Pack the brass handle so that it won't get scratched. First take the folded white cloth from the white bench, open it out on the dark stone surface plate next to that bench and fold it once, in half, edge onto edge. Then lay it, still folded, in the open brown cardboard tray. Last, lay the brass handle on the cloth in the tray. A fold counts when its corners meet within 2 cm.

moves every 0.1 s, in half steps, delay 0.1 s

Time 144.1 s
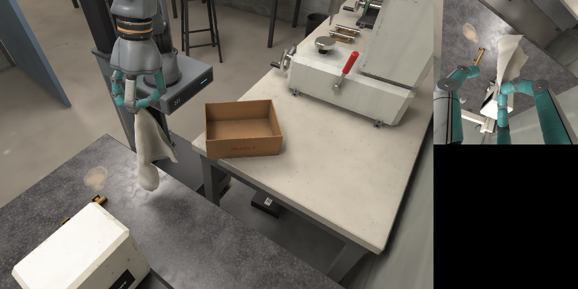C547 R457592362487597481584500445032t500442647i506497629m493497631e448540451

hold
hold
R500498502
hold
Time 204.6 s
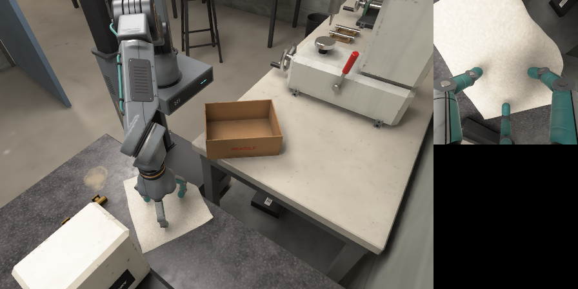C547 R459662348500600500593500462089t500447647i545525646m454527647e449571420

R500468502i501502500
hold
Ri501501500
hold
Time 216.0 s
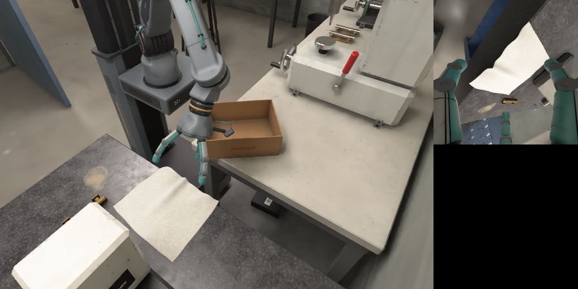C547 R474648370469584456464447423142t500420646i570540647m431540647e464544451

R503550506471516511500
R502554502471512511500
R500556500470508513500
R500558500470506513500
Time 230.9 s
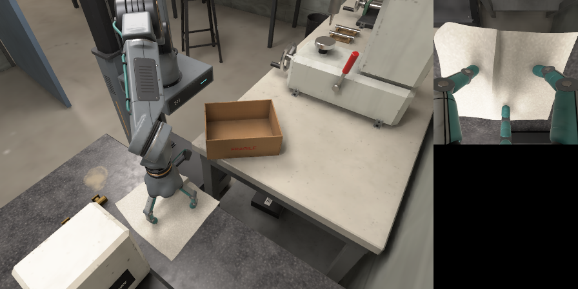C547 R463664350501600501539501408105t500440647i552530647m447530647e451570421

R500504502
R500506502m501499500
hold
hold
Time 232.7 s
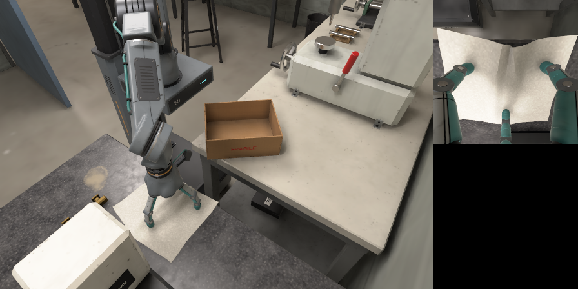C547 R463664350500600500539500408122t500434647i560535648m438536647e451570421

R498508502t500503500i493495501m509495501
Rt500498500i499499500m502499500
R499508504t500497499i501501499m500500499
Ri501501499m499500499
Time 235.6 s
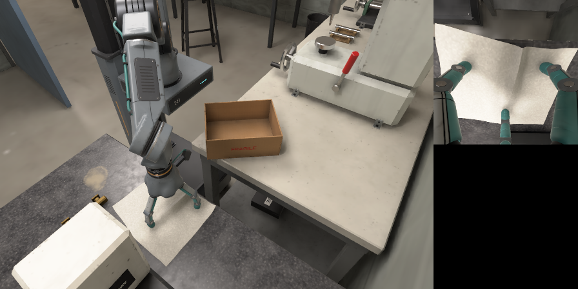C547 R463664350500600500543500410128t500427646i561537646m437535647e451570421

R501510504502474500500m506499501
R501510504502474500500i499497501m506500501
R501510504502474500500
R501510504502476500500t500500501i500497501m505501501
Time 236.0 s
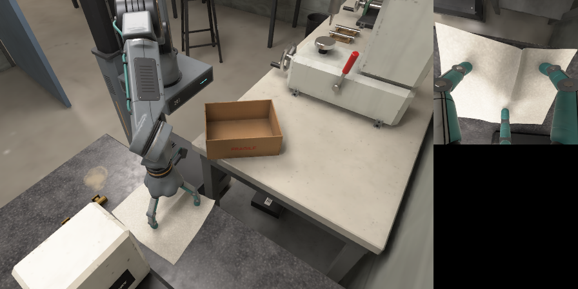C547 R463664350500600500555499416126t500429646i561537647m439534647e451570421

R501510504502480500500
R501510504502484502500m504501501
Rm503501501
Ri500498500
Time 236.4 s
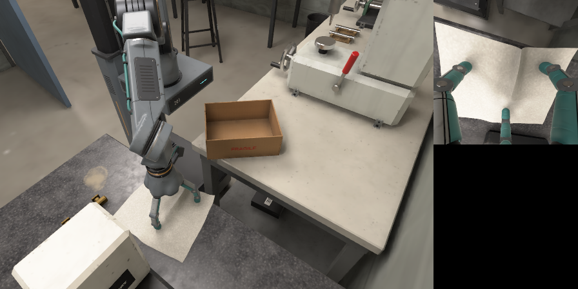C547 R463664350500600500563500422126t500428647i561536647m440535647e451570421

hold
Rm502501500
hold
Rt500501500m501501501
R503510506i500498501m501501501
R505510507
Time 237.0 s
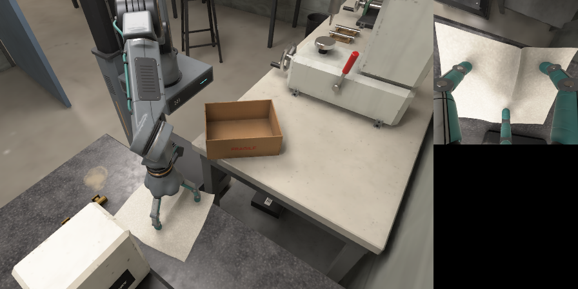C547 R463664350500600500564500423127t500428647i562536646m439536647e451570421

R507510509m501501500
R510510511502500500500
R508510511
R507510509i500498500
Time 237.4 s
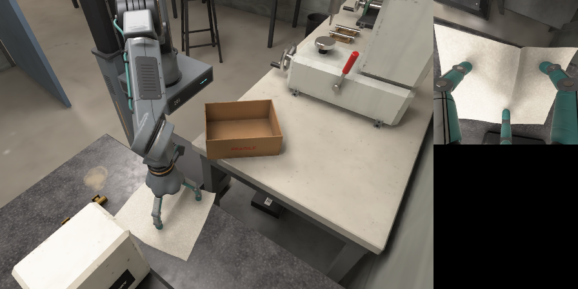C547 R464664351500600500564500423128t500428647i562536647m437537647e451569422

hold
Rm502499500
Rt500500499m503498501
hold
Ri501499501
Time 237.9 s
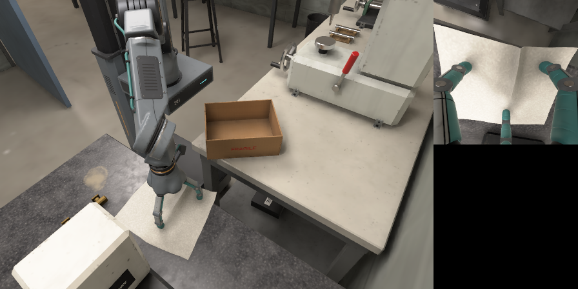C547 R465664352501600500564500423129t500428646i562535646m437537646e452569422

R500498500500500500500t500500501m503498501
R500484502i500500501
R501466504m503498501
R509446507495498505500i499501500m500499500
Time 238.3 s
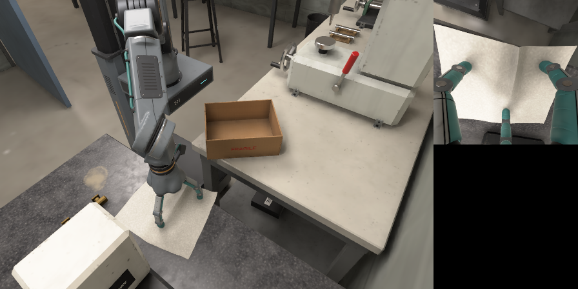C547 R465664352501600500564500423127t500428647i563535647m439536647e451568422

R520432511487496510500m499500500
R535438517478494518500i500501499m498501499
R548448521471492523500
R557462525468492525500
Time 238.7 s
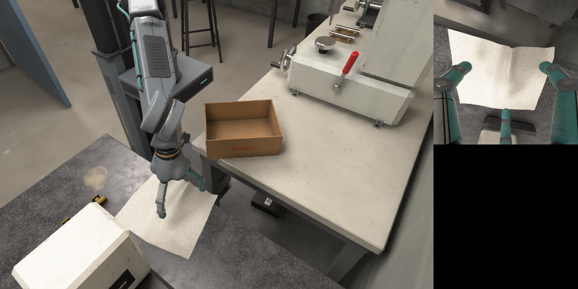C547 R468654353495600492566498425128t500428647i562536647m438536647e454562428

R559468525464490526500
R559472525463490524500
R559476525463490524500
R557484525463492524500
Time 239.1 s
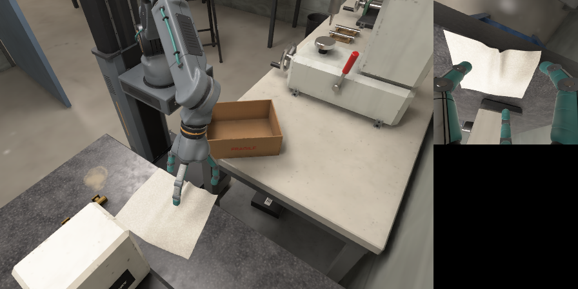C547 R477649357481594472570493429129t500428647i563536646m437536646e462554438

R554492524463494524500
R550502522463494524500
R548510519463496524500
R543520517465496522500
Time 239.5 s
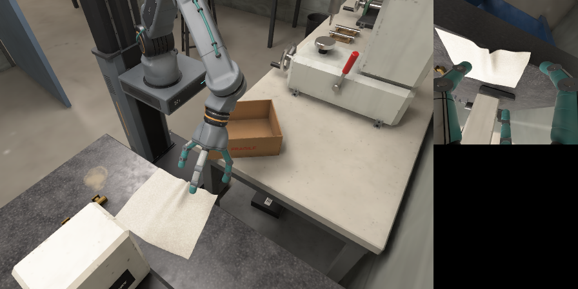C547 R485648360470583453574489434129t500428647i563536646m437536646e470551445

R541526516465498522500
R537532516465498520500
R535538515465498520500
R535540515465498520500
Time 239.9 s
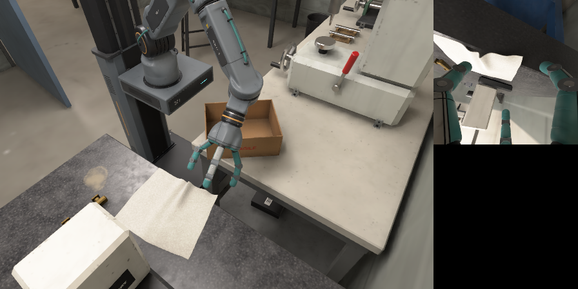C547 R492652362462568438577486437129t500428647i563536646m437536646e479554446

R533542515465498520500
R532544513465500520500
R532544513467500519500
R530540511468500517500
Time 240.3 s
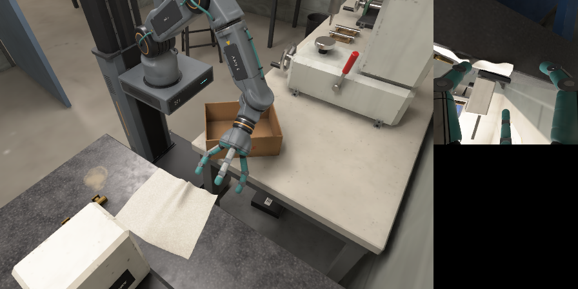C547 R497658364455550426579483441129t500428647i563536646m437536646e490563446

R524534510474498516500
R515522508490492526500
R509512505511482543500
R503504504535470567500
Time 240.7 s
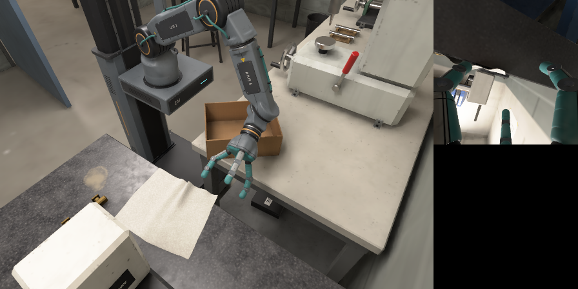C547 R501663365452536420582486445129t500428647i563536646m437536646e499574444

R500500502553460591500
R498498502564454607500
R498498500566452613500
R498498500569450617500
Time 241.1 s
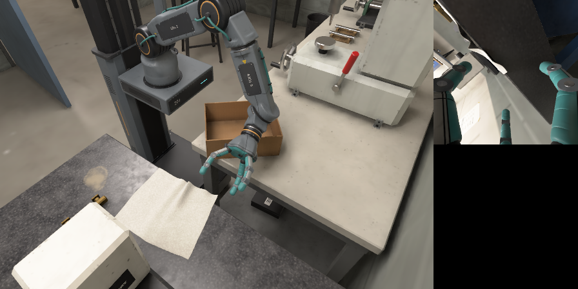C547 R501664365452535419585543468129t500428647i563536646m437536646e500575444

R498498500569450617500
R498498500569450619500
R498498500569450617500
R500500500569450619500
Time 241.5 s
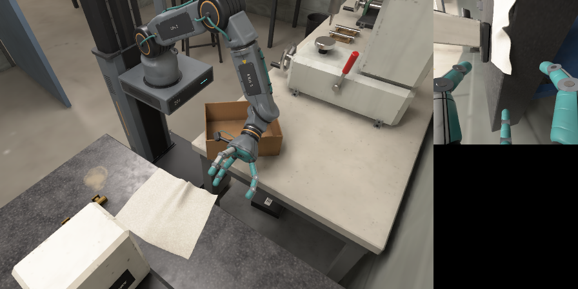C547 R501664365452534419540590515129t500428647i563536646m437536646e500575444

R500498500569450617500
R500498500569450619500
R498498500571450616500
R498498500571450618500
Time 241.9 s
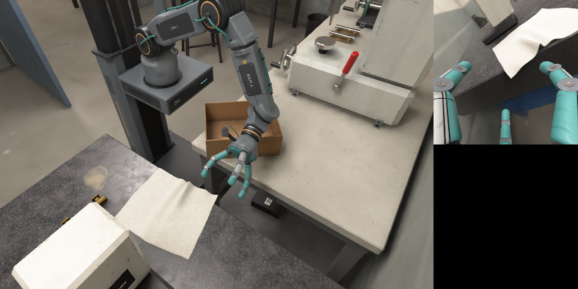C547 R501664365452534419470580552129t500428647i563536646m437536646e500575444

R498498500569450617500
R498498502561456604500
R498498502550464585500
R498498502535476557500
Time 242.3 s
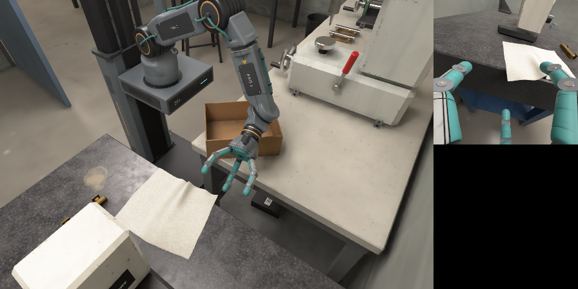C547 R501664365452534419421522557129t500428647i563536646m437536646e500575444

R498498500519486531500
hold
hold
hold
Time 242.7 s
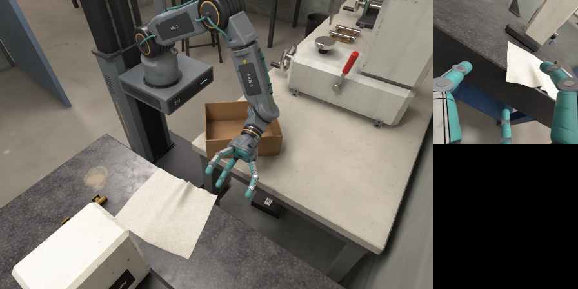C547 R501664365452534419414500551129t500428647i563536646m437536646e500575444

hold
Ri491495501m509494501
Ri484491503m516491503
Ri484491502m516491502
Ri487493500m513493500
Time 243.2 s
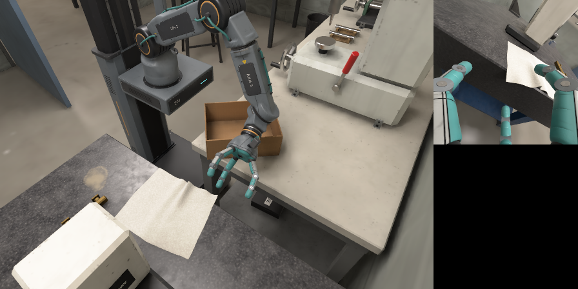C547 R501664365452534419414500551112t500428647i552530648m448530648e500575444

Ri492495499m509495499
Ri494496498m507496498
Ri496497499
hold
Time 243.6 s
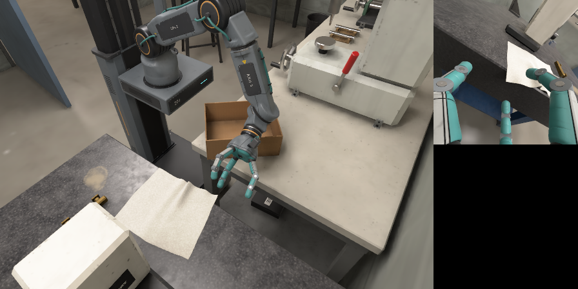C547 R501664365452534419414500551094t500428647i540523647m461523647e500575444

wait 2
R485504494
R472510488
R462514480500502500500
R462514478
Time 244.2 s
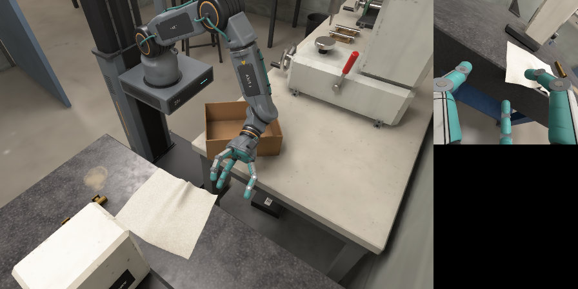C547 R499664365452534419414500551093t500428647i539522647m461523646e499576443

R468510475
R474508474
R478506473
R482504477
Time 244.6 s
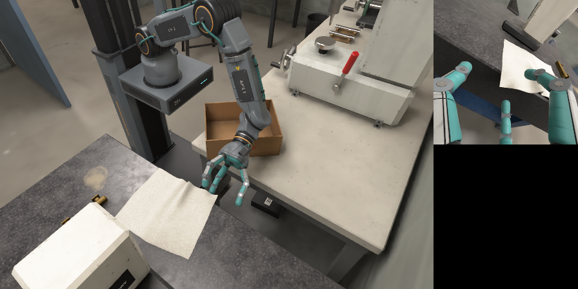C547 R494667360451534420414500552093t500428647i539522647m461523646e497577440

R487502484
hold
hold
hold
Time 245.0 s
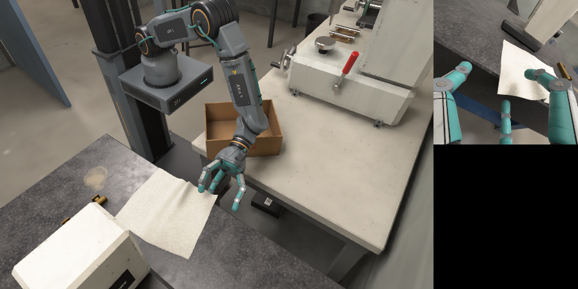C547 R492667357451534420414500552093t500428647i539522647m461523646e495578438

Ri492496500m510494501
Ri493497503m506496503
Ri486492498m514492497
Ri485491496m515491496
Ri485491495m515491495
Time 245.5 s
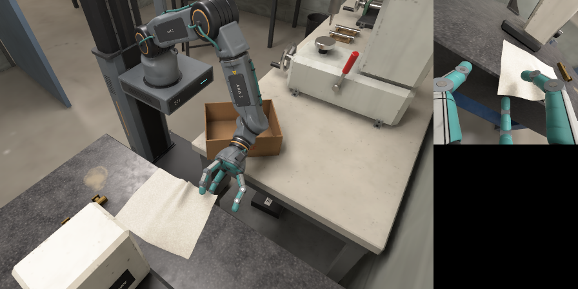C547 R492667357451534420414500552080t500428647i531518648m469518648e495578438

Ri486492494m514492494
Ri486492493m514492493
Ri487492492m513492492
Ri487493491m513493491
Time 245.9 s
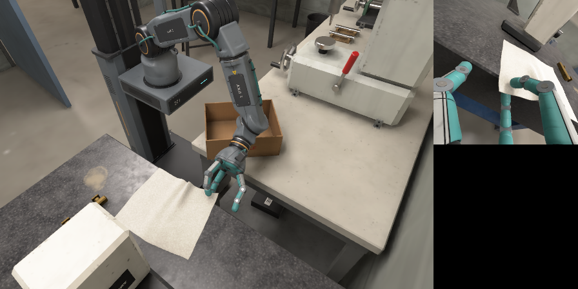C547 R492667357451534420414500552051t500428647i513507641m488507640e495578438

Ri488493490m512493490
Ri487494490m513495490
Ri487496490m513496490
Ri486497490m513497490
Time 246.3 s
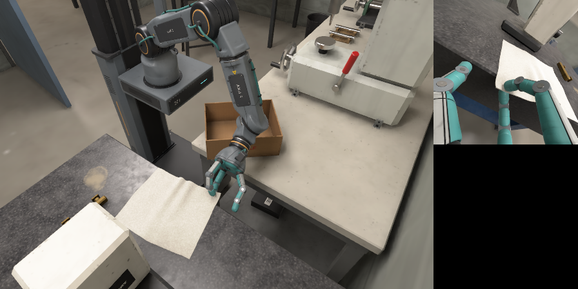C547 R492667357451534420414500552042t500428647i508500635m493499635e495578438

R498498500i486497490m514497490
Rm514498490
Ri486498490m514498490
R502496498498500498500m514498490
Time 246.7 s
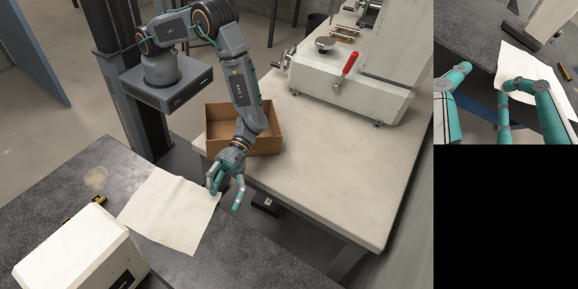C547 R492667357451534420414500552042t500428647i508498634m494498633e495578438

R507496493495502495500i486498490m514498490
R510496488494502491500i486498490m514498490
R510494488494504489500m514498490
R510494488494504489500m514499490
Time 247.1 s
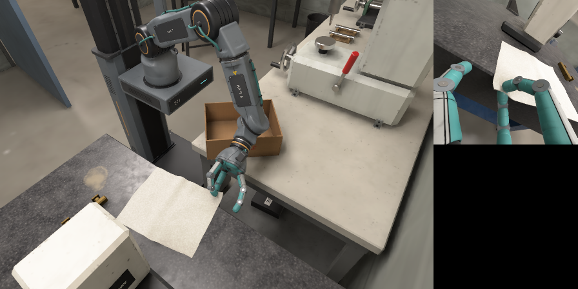C547 R493667356452534419415503552042t500428647i508498633m494497632e495578437

R510494488494504489500i486499490m514499490
R509494491492504487500
R505494493490506485500i486499490m514499490
R502494498489506483500i486499490m514499490
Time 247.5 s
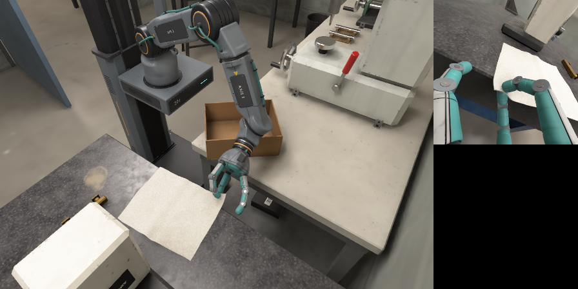C547 R494666354452534419416510554042t500428647i507498632m494497632e496579437

R500494498489508483500
R498494500489508481500m514499490
R498496500489508481500
R498494500489508481500
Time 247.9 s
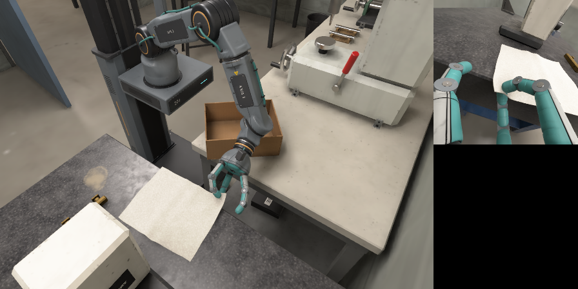C547 R495666354452534419420521557042t500428647i507497631m493497631e496579437

R498494500489506481500m514499491
R498494500489506481500
R496494501489508481500
R498496500489508481500
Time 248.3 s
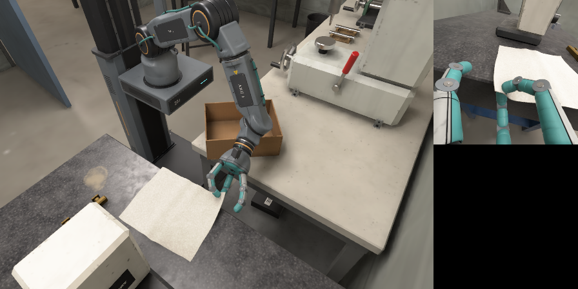C547 R495665354452534419425533558042t500428647i507497631m494496630e495578437

R498494500489508481500
R498494500489508481500
R498494500489508481500m514500491
R498496500489508481500
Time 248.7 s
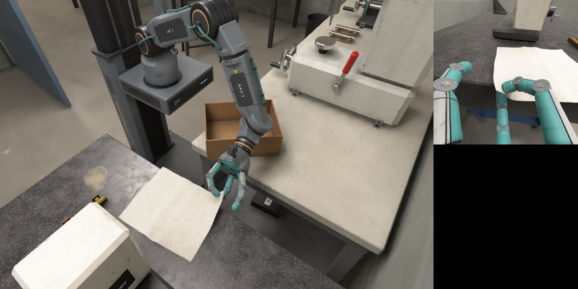C547 R494665354452534419432544559042t500428647i507498631m494496630e495578437

R498496500489508483500
R498494500489508483500
R498494500489508481500
R498494500489508481500
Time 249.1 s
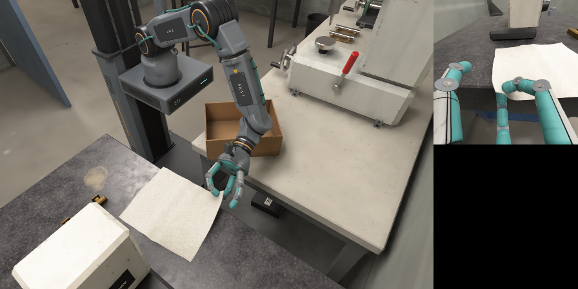C547 R494664354452534419440554559042t500428647i507498631m494496630e495578437

R498494500489508481500
R498496500489508481500
R498496500489508481500
R496496501489506481500
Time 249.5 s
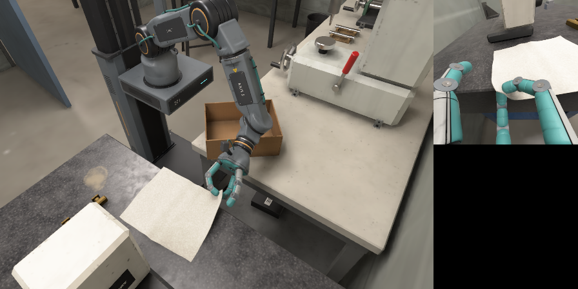C547 R494663353452534419449564557042t500428647i507498631m494496630e495577438

R496494501489506481500
R496494501489508481500
R496494501489508481500
R496496501489508481500
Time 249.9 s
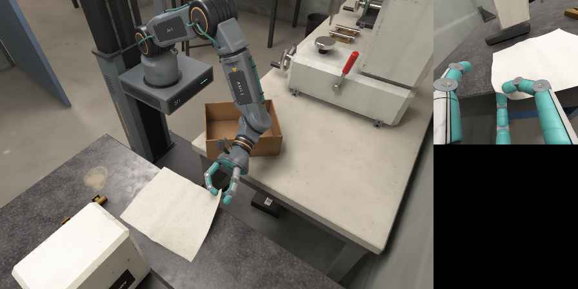C547 R494663353452534419458572555042t500428647i507498631m494496630e494577438

R494496501489508481500
R494496501489508481500
R494494499489508481500
R496494499489508481500
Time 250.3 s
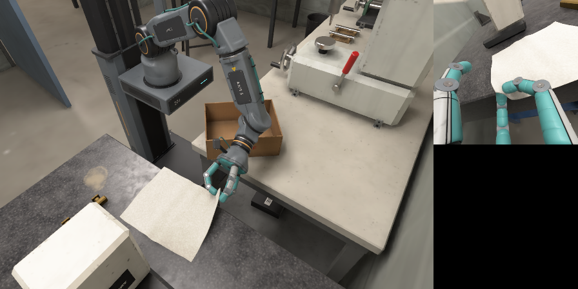C547 R493663353452534419468579552042t500428647i506498631m494496630e494576438

R496494499489508481500i487498491
R496494501489508481500
R496496501489508481500
R496496501489508481500
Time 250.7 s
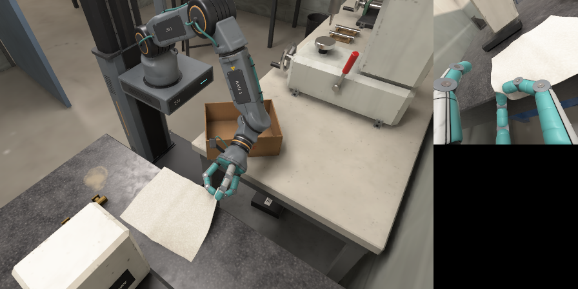C547 R493662353452534419479585548042t500428647i507499631m494495630e493576438

R496496501489508481500
R494494501489506483500
R494494501489506483500
R494494499489508481500
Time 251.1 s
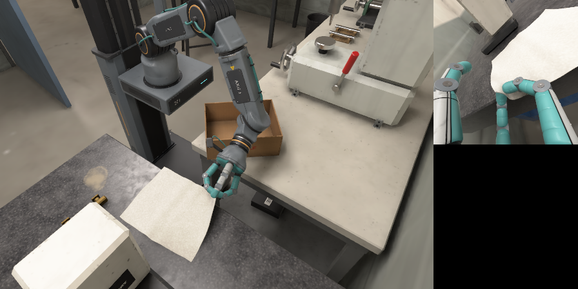C547 R492662353452534419491590543042t500428647i507499631m494495630e493575438

R496496501489508481500
R496496501489508481500
R496496501489508481500
R494496501489508481500
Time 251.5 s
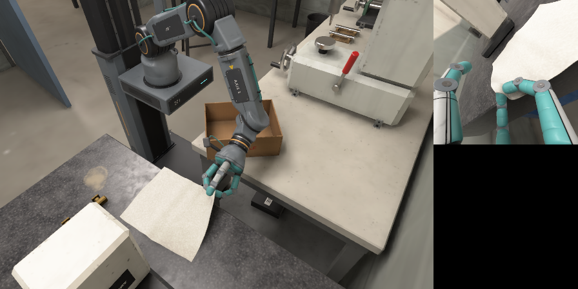C547 R491661353452534419502593538042t500428647i506499631m494495630e493575438

R494496501491508481500
R494496501489508481500
R496496501489508481500
R494496501489508481500
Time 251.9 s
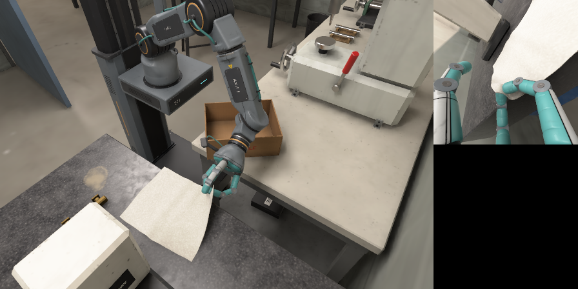C547 R491661353452534419513594532042t500428647i506499631m494495630e492574438

R494496503489508481500
R492496503489508481500
R493496505489508481500
R491496507489508481500
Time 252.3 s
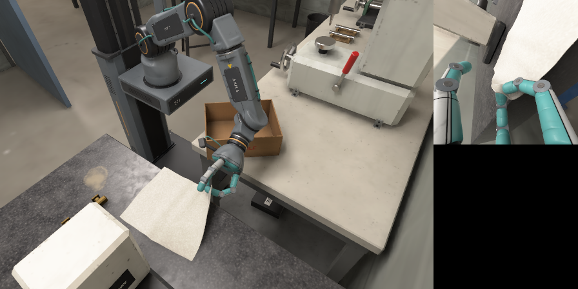C547 R490660353452534419524594525042t500428647i506499631m494495630e492574438

R489496508489506481500
R489496510489506483500
R489496508489508483500
R493496505492506487500
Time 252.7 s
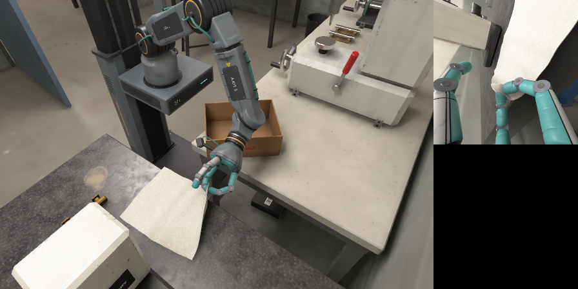C547 R489660354452534419535592518042t500428647i506499631m494495630e491572438

hold
R498498502
hold
hold
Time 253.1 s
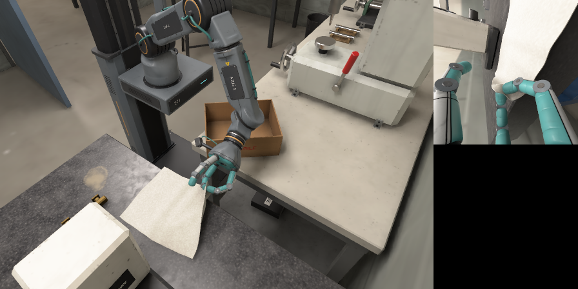C547 R488660355452534419540590514042t500428647i506500631m494495630e491572438

R496498503497502494500
R493498505494506487500
R491498507491508483500
R489498510489508481500
R489498510489508481500
